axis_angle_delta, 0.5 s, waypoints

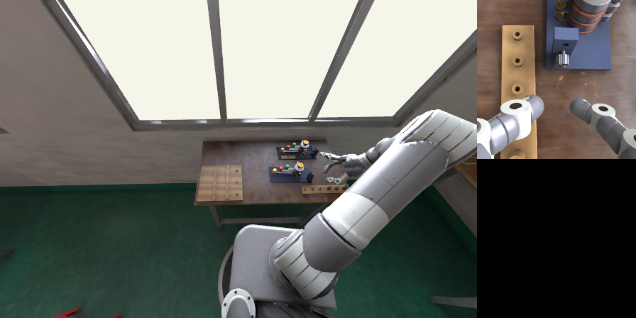R 506 -282 841, 3 50 -87, 100 3 5, 26, tips 0 -26 176, 30 124 157, 0 24 178, -30 124 157. Base. Camera 13 164 1596, 59 6 -81, 10 -100 0

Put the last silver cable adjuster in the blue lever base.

position: -1.5 -4.7 1.6; rotation: -1.00 -0.06 -0.01 32.5; gripper: 2.7; thumb: 0.0 0.0 0.0; index: 0.0 0.0 0.0; middle: 0.0 0.0 0.0; ring: 0.0 0.0 0.0
base: 0.0 0.0 0.0
